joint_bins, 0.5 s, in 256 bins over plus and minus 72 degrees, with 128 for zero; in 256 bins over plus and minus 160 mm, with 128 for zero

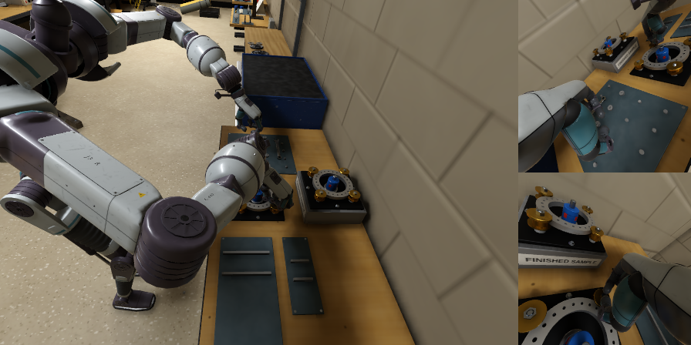R joints 97 36 -98 109 39 -93 117, 696 -103 851, 0 2 -100, 79 -62 -1, 0, tips 24 43 133, 27 70 135, 9 55 80. L joints 98 75 -96 123 54 -43 37, 603 294 905, 0 0 -100, -91 42 0, 9, tips 24 -37 133, 27 -79 135, 8 -54 93. Torso joints 483. Base. Camera 548 -707 1554, 9 74 -66, 100 -5 8

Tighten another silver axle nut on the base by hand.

128 126 129 126 130 123 135 0 128 128 129 128 129 128 128 128 127 128 128 128 128 128 128 128 19 128 128 128 128 128 128 128 128 128 128 128 128 128
